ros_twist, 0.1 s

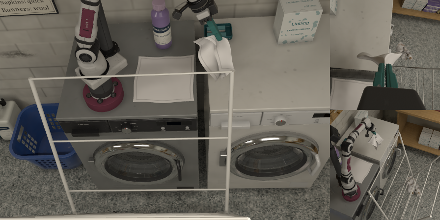R 359 316 1207, 35 25 -90, 71 -70 9, 2. Camera 947 -393 2106, -46 34 -82, 69 72 -8

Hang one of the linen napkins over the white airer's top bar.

twist: {linear: {x: -0.005, y: -0.130, z: 0.197}, angular: {x: -0.14, y: -0.14, z: -0.03}}
gripper: {position: 0.000}
